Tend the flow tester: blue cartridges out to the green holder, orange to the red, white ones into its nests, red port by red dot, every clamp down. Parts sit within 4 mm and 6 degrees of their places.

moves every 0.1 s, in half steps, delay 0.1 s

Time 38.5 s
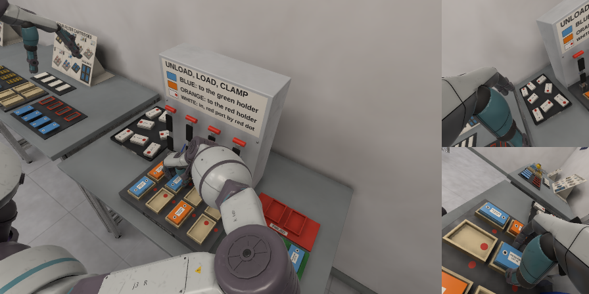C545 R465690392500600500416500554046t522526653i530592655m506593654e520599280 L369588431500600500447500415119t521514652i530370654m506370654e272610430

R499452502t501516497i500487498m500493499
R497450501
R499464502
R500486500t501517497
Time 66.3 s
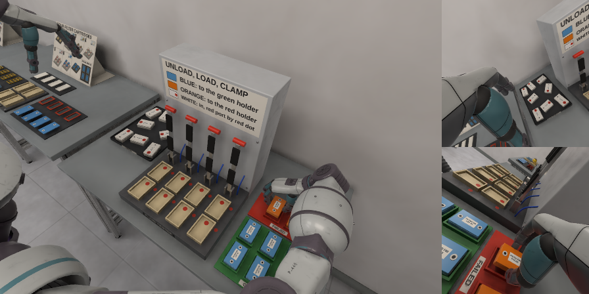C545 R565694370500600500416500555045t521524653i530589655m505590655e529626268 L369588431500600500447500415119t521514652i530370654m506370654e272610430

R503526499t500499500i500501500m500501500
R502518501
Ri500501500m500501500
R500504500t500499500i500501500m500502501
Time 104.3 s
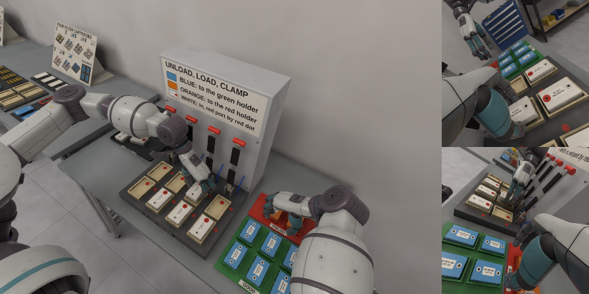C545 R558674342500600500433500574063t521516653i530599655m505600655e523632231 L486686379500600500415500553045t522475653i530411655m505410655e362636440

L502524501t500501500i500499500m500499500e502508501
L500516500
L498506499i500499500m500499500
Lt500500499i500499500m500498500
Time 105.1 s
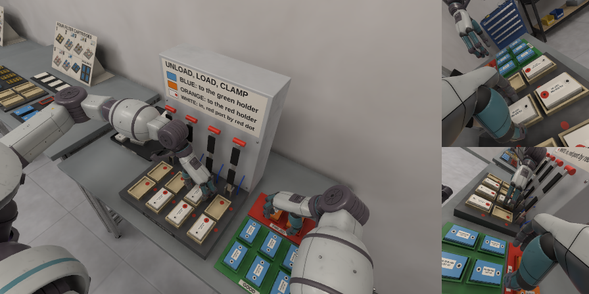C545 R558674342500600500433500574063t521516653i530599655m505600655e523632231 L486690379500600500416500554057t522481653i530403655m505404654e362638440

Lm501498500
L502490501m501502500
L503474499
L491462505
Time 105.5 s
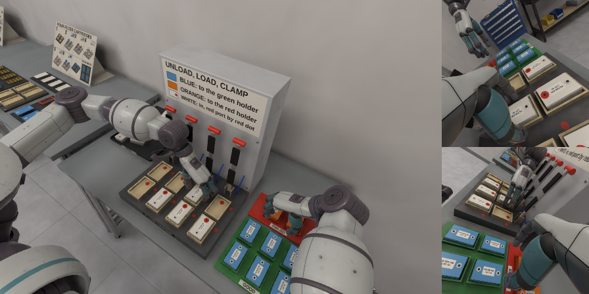C545 R558675342500600500433500574063t521516653i530599655m505600655e523632231 L486689379500600500416500554063t522484653i530401655m506400654e362638440

L469460514500498500500
L438466532500496500500e433478519
L406476547500496500500e399488527
L388484561500496500500e379498528
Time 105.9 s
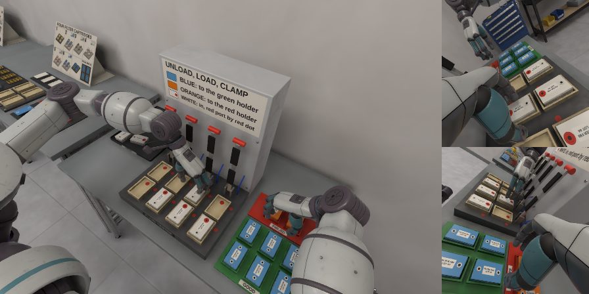C545 R558675342500600500433500574063t521516653i530599655m505600655e523632231 L478681383500600500415500553063t522484653i530401655m506400654e356635441

L382494565e370506524
L385494569e371506516
L388498572e376516509
L393500580e378522504
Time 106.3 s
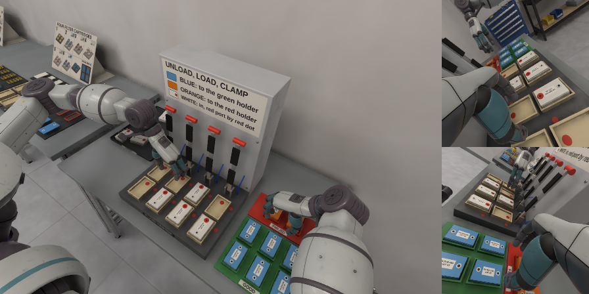C545 R558675342500600500433500574063t521516653i530599655m505600655e523632231 L455679396501600501414501551063t522484653i530401655m506400654e330635446

L397506588e383522497
L404508596499498502500e392520492
L416506600e406518489
L430504606499496502500e425516488
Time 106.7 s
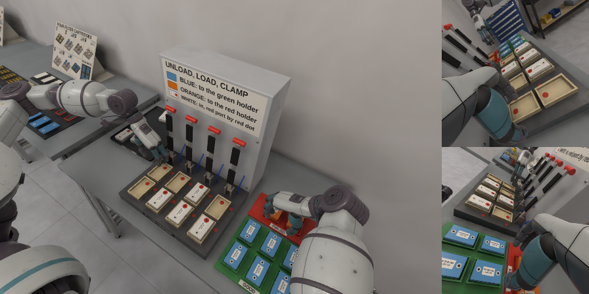C545 R558675342500600500433500574063t521516653i530599655m505600655e523632231 L435680414501600500414501551063t522484653i530401655m506400654e305639446

L442504615499496502500e444516489
L455508624499494502500e462512492
L468510631501492503500e478512496
L481510635501492503500e500504500
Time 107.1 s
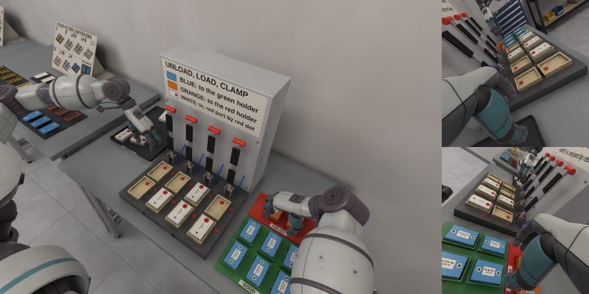C545 R558675342500600500433500574063t521516653i530599655m505600655e523632231 L423681437501600500412501548063t522484653i530401655m506400654e292643443

L490508634501492503500
L500506631502490501500
L513508630502490501500e543504511
L523506632502492501500e561496513
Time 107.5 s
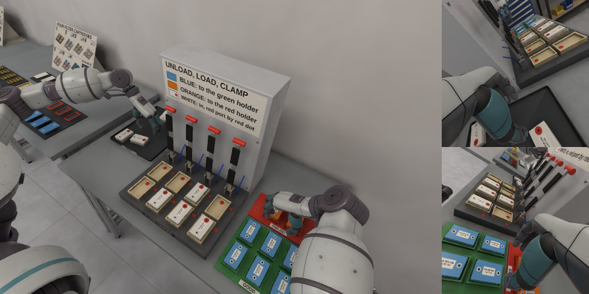C545 R558675342500600500433500574063t521516653i530599655m505600655e523632231 L421683464501600499409501542063t522484653i530401655m506400654e293645444

L527504633502492501500e573498511
L527506633502492501500e582500511
L526516631504492501500e593500511
L525528624504492501500e594506507
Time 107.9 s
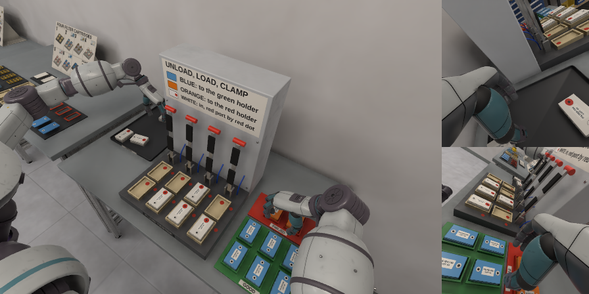C545 R558674342500600500433500574063t521516653i530599655m505600655e523632231 L426684490500600498407501538063t522484653i530401655m506400654e307645446

L523528612504492500500e591504504
L515530588e576508498
L510530558504496501500e558506499
L507524531
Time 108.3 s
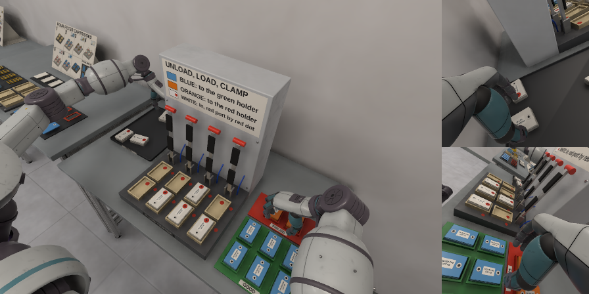C545 R558675342500600500433500574063t521516653i530599655m505600655e523632231 L429690511501600499406501534063t522484653i530401655m506400654e326646447

hold
L503502503
hold
hold
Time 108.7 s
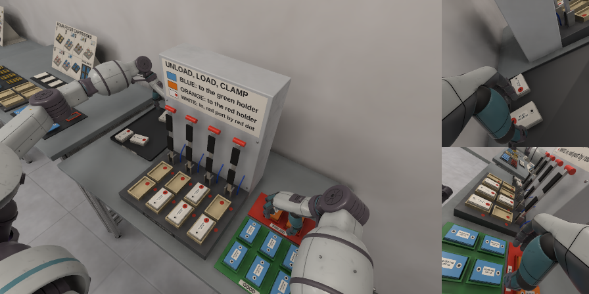C545 R558674342500600500433500574063t521516653i530599655m505600655e523632231 L430692514500600500406500533063t522484653i530401655m506400654e330647447

hold
hold
hold
L501500498
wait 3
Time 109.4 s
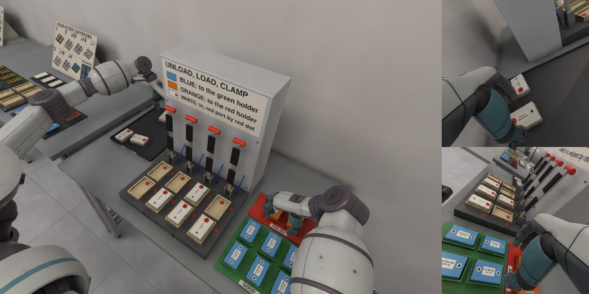C545 R558675342500600500433500574063t521516653i530599655m505600655e523632231 L430692513500600500406500533063t522484653i530401655m506400654e330647447

L499522502
L497540503500498500500t500498500i500502499m500501500
L495548502t500495500i500506499m500505500
L497534501t500491500i500509500m500508500
L498518499t499489500i500510500m500510500
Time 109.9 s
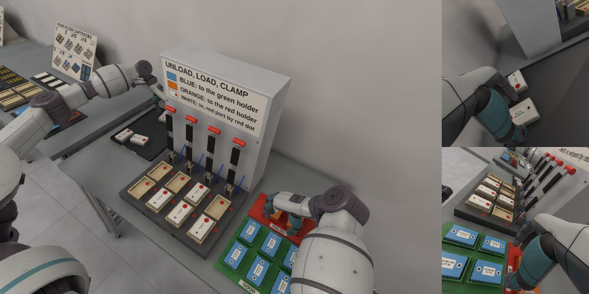C545 R558675342500600500433500574063t521516653i530599655m505600655e523632231 L430698514500600500405500532059t522482653i530403654m506402654e329650447

Lt499490500i500504500m500509500
Lt500501500m500499500
L500500500t501495499i500505499m500500499
L500488500t501488497i500509498m500503498
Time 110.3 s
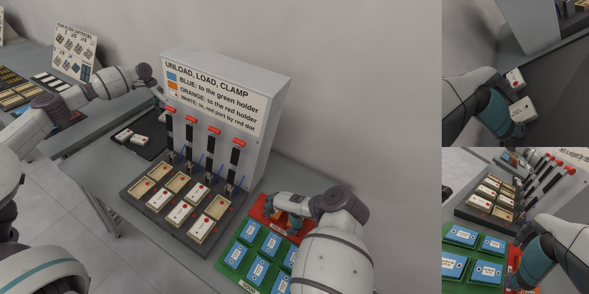C545 R558674342500600500433500574063t521516653i530599655m505600655e523632231 L429700514500600500405500532047t521476654i530409655m506409655e329651447

L500472500t501483497i500511498m500505499
L501452498i500511498m500505499e502472501
L501446496t501483497i500512498m500506499e499470497
L501460498e499478497
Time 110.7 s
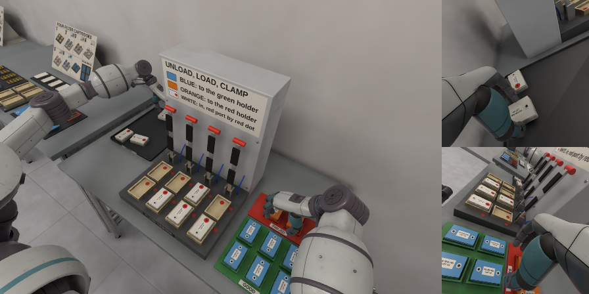C545 R558675342500600500433500574063t521516653i530599655m505600655e523632231 L429695514500600500405500532045t521475653i530410654m506409654e329649447

Lt502483497m500506499
hold
hold
hold
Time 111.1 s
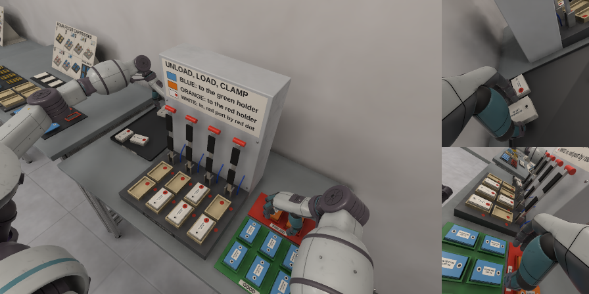C545 R558675342500600500433500574063t521516653i530599655m505600655e523632231 L429691513500600500405500532045t522475653i530411654m506409654e329646447

L497488481500502500500
L493478458500504500500
L486474426501506498500
L482476398498508499500e409496496
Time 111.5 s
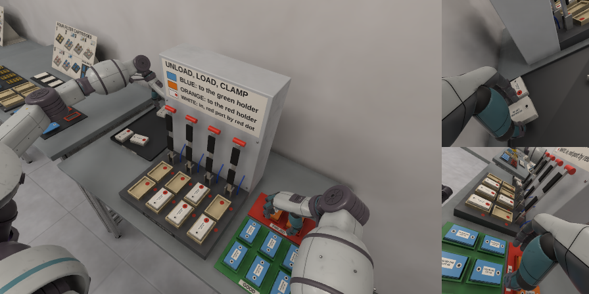C545 R558675342500600500433500574063t521516653i530599655m505600655e523632231 L429689510500600500406500533045t522475653i530411654m506409654e325646447

L480482381498510499500e411494497
L483484373498510499500e419494494
L487490370498510499500e428500491
L489486369498510499500e439500491
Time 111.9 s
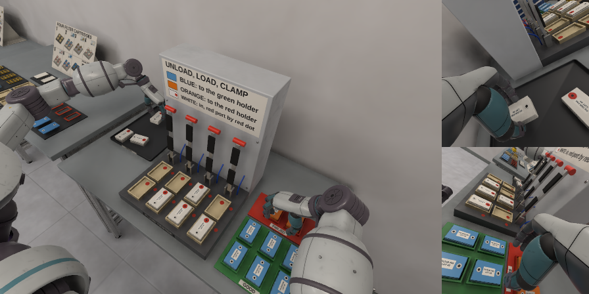C545 R557675342500600500433500574063t521516653i530599655m505600655e523633231 L426685487500600501408500539045t522475653i530411654m506409654e307645446

L487490368496510500500e450498491
L490492367496510500500e456498491
L496490367496510499500e464496492
L501496367498510499500e476500495
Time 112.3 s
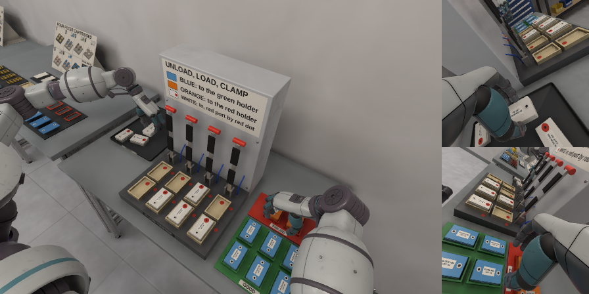C545 R558674342500600500433500574063t521516653i530599655m505600655e523632231 L424682461500600501411500545045t522475653i530411654m506409654e296644444

L510492366497508501500e494490498
L519484365497508501500e508486501
L534486369e532484506
L550492378498504499500e552486510
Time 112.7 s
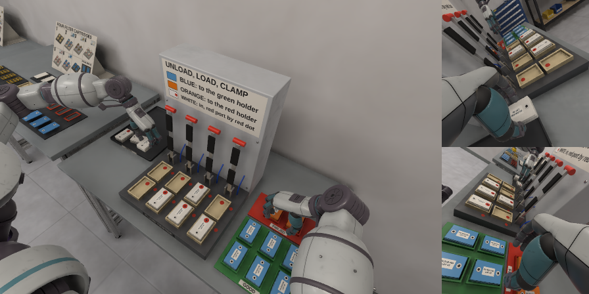C545 R558674342500600500433500574063t521516653i530599655m505600655e523632231 L425680434500600501413499550045t522475653i530411654m506409654e294642444

L569492390498504499500e575484512
L580492400e588480511
L593492412e604480509
L599496423e610482505
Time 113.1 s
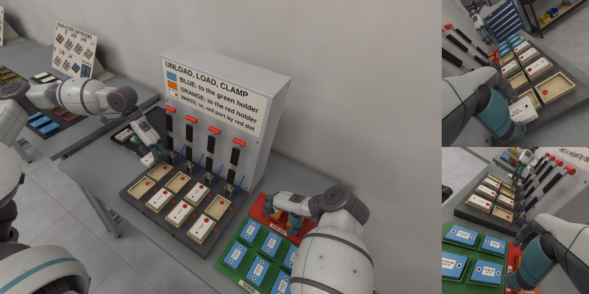C545 R558674342500600500433500574063t521516653i530599655m505600655e523632231 L438679411500600501415499552045t522475653i530411654m506409654e308638446

L601502430498500499500e614488500
L597508439e605494496
L578516453e586500493
L555522470e556502494
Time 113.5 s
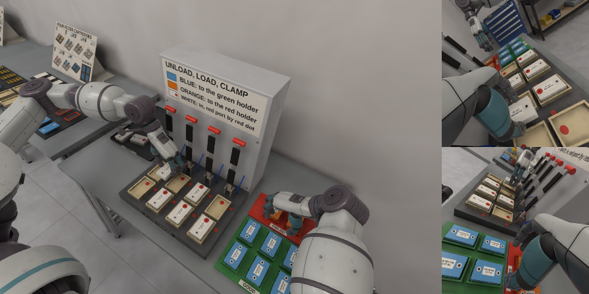C545 R558675342500600500433500574063t521516653i530599655m505600655e523632231 L458679396499600500415499552045t522475653i530411654m506409654e330635446

L529526486e527510498
L512528496
L504520501
hold
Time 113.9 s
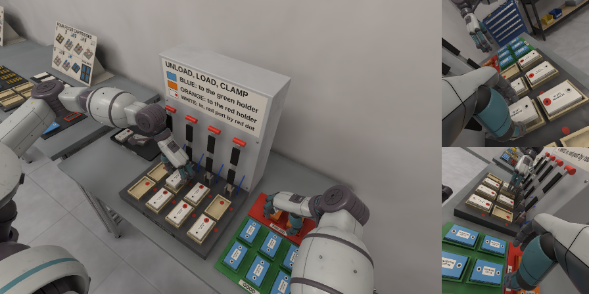C545 R558674342500600500433500574063t521516653i530599655m505600655e523632231 L465684392499600500415499552045t522475653i530411654m506409654e339636445

hold
hold
hold
L499508502
L499518504t501487498i499509499m500504499
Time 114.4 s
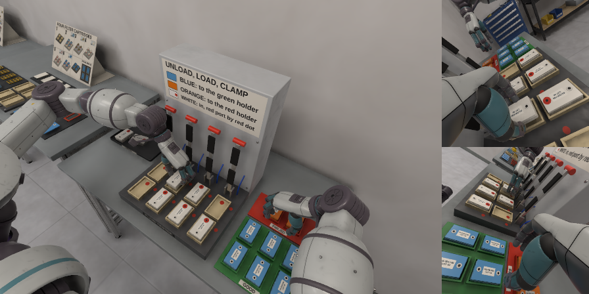C545 R558674342500600500433500574063t521516653i530599655m505600655e523632231 L466685392500600500415500552045t522475653i530411654m506409654e339637446

L499526502t500496500i500503500m500502500
L500524500t500501500i500499500m500499500
L501516498
Lm500499500
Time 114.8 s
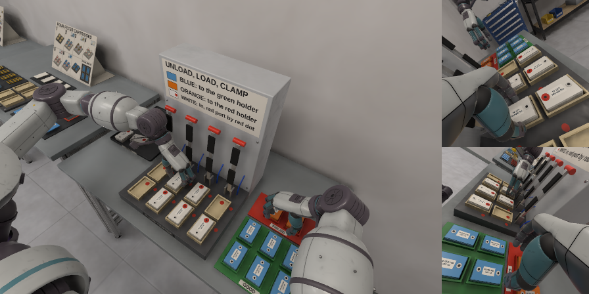C545 R558675342500600500433500574063t521516653i530599655m505600655e523632231 L465689393500600500415500552047t522477653i530410655m506409655e338640446

L500502500t500500499i500499500m500498500
Lt500502500i500497500m500496500
Lt500506500i500492500m500491500
Lt500507501m500490501
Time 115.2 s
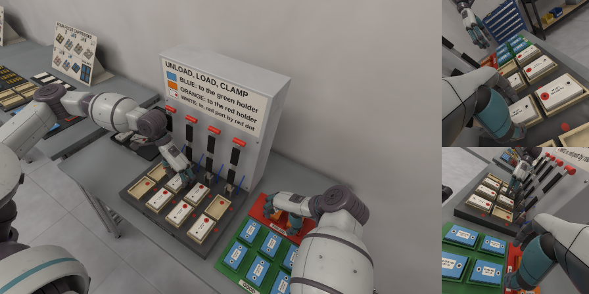C545 R558674342500600500433500574063t521516653i530599655m505600655e523632231 L465690392500600500415500552052t522479653i530407655m506406654e338640446

Lt500504500m500495500
Lm500500501
L500490500m500502500
L499472502e498480499
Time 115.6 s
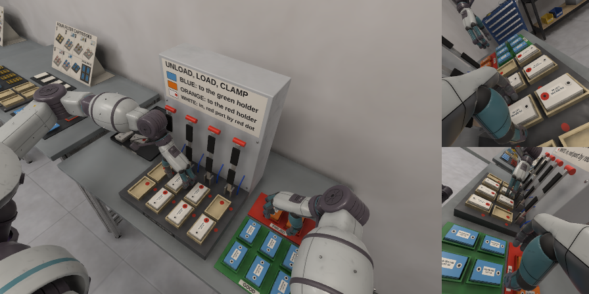C545 R558675342500600500433500574063t521516653i530599655m505600655e523632231 L465690392500600500415500552063t521484653i530401655m506400655e338640446

L486458508
L463456522500498500500
L434464543500496500500t500503500i500496500m500497500
L406476564500494500500t500507500i500493500m500493500e393494505
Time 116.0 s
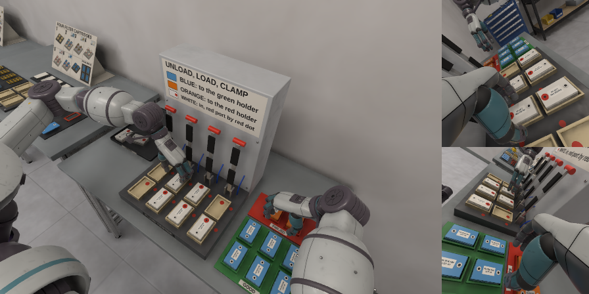C545 R558675342500600500433500574063t521516653i530599655m505600655e523632231 L461682395500600500414500552062t522483653i530401655m506401655e335637446

L388486576500494500500t500510500i500490500m500490500e373504502
L385490579t500511500i500490500m500489500e368510496
L392498584499496502500e377516490
L404500596499494502500e392516485
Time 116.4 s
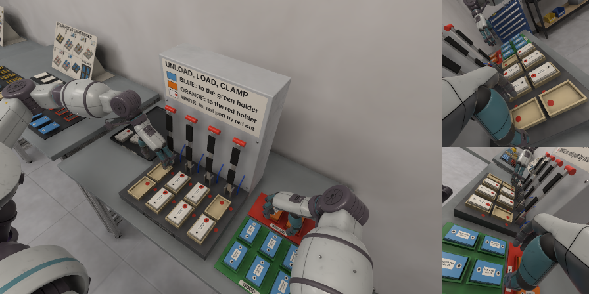C545 R557675342500600500433500574063t521516653i530599655m505600655e523632231 L439679410501600501413501549085t521495653i530389655m506389655e310638446

L419504608e412516485
L435504621499496502500e439514487
L461508631499494502500e471510493
L493514639501494503500e506512502
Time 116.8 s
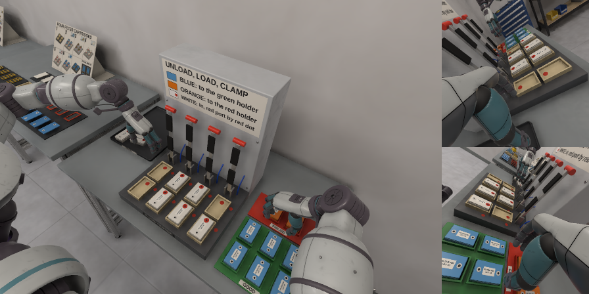C545 R557674342500600500433500574063t521516653i530599655m505600655e523632231 L423679432501600500411501545089t521497653i530388655m506387654e291641443

L522516642501494503500e539512511
L545512638501494503500e567510516
L562510632501494503500e590502516
L574512624502494501500e604500515
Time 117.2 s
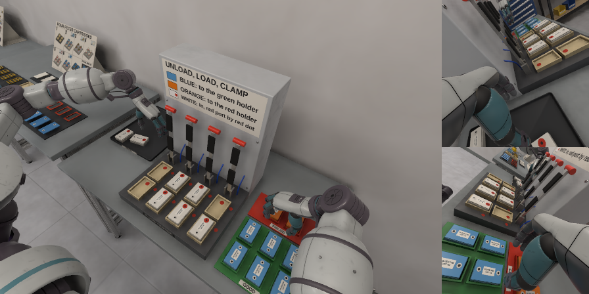C545 R558674342500600500433500574063t521516653i530599655m505600655e523633231 L428681460501600499409501542089t521497653i530388655m506387654e297644445

L581520618502494501500e615502513
L586524615e626506507
L583526612504494500500e629506501
L573526604504494500500e625506493
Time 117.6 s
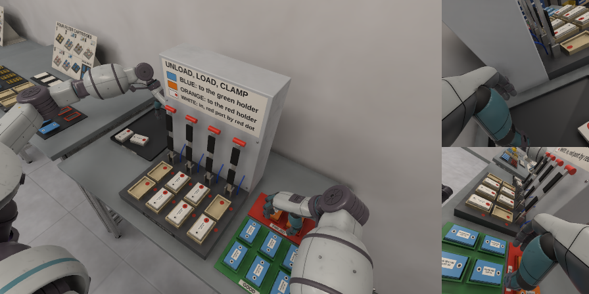C545 R558674342500600500433500574063t521516653i530599655m505600655e523632231 L443685484500600498408501539089t521497653i530388655m506387654e319645447

L556532582e607508490
L539534554
L523528528504498500500
L510514513
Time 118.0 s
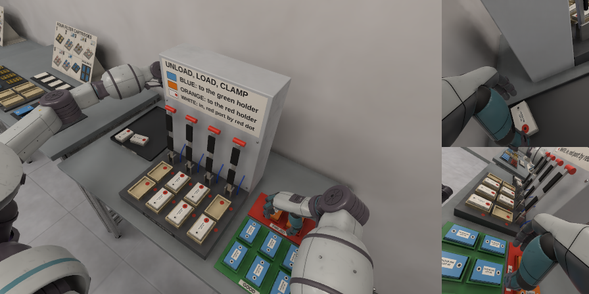C545 R558675342500600500433500574063t521516653i530599655m505600655e523632231 L453691499500600499407501537089t521497653i530388655m506387654e341646446

L503504503
hold
hold
L501518498
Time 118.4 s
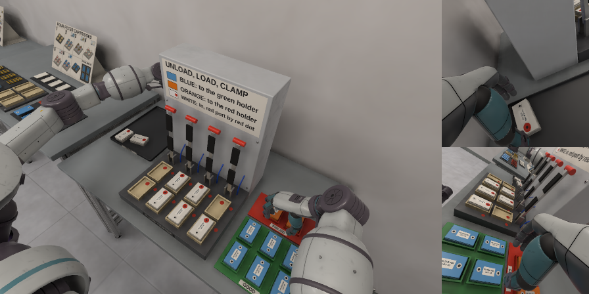C545 R558674342500600500433500574063t521516653i530599655m505600655e523632231 L453692500501600500407501536089t521497653i530388655m506387654e343647445

L497532497502498501500
L497536497
L497524497
L492514499
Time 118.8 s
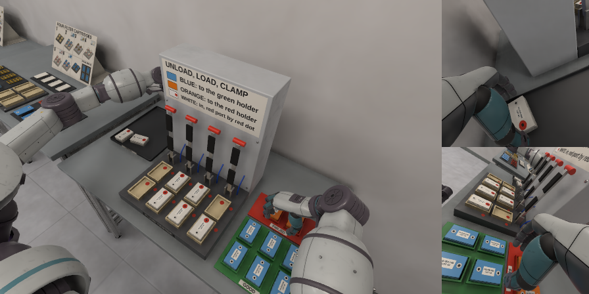C545 R558675342500600500433500574063t521516653i530599655m505600655e523632231 L453698499500600501406500535089t521497653i530388655m506387654e341650446

L484506502t500497500i500501500m500502500
L485504505t500494500i500504500m500505500
L490508503t500491500i500508500m500508500
L495508502t500495500i500510500m500510500
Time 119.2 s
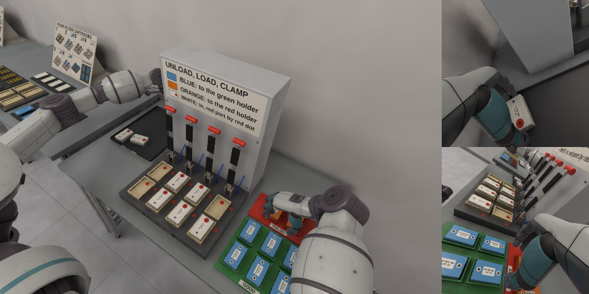C545 R558674342500600500433500574063t521516653i530599655m505600655e523632231 L450699500500600501406500535083t522493653i530390655m506390655e339651446

Lt500495500i500504500m500505500
Li500501500m500499500
L500500500t500487500i500503500m500500499
L501488498t501481499i500509500m500504499e504486501
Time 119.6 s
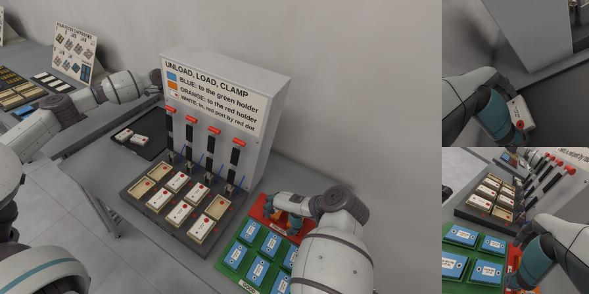C545 R558675342500600500433500574063t521516653i530599655m505600655e523632231 L450700500500600501406500535077t521491653i530394655m506393655e338652446

L501472496t501482499m500506499
L501454496t501482499i500513499m500508499
L499452497
L500466500t501482499
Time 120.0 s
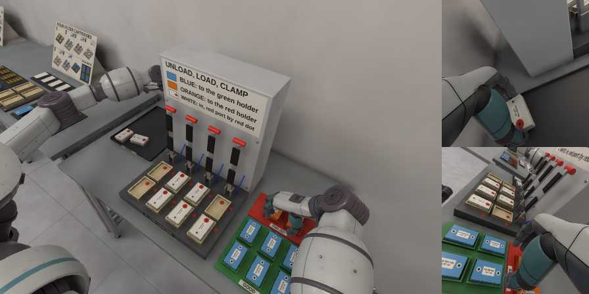C545 R558675342500600500433500574063t521516653i530599655m505600655e523632231 L450694499500600501406500535075t521489653i530394655m506393654e338648446

hold
L500500500
hold
hold
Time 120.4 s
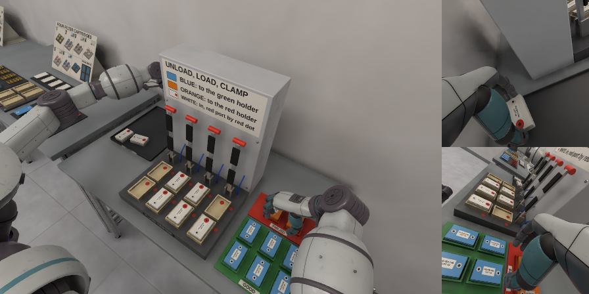C545 R558675342500600500433500574063t521516653i530599655m505600655e523632231 L450691499500600501406500535075t521489653i530394654m506394654e338647446

hold
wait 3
L488486482498508499500
L476476463498518499500
L461472435500530500500e450490506
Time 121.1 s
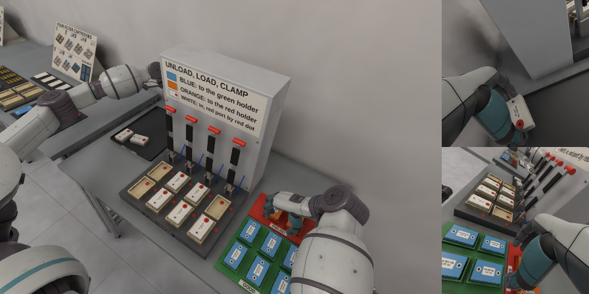C545 R558675342500600500433500574063t521516653i530599655m505600655e523632231 L450690498500600500407500537075t521489653i530394654m506394654e337647446

L450478414500540500500e440496504
L444482396498548499500e437502503
L443482389498550499500e439504502
L440484386498552499500e444506501
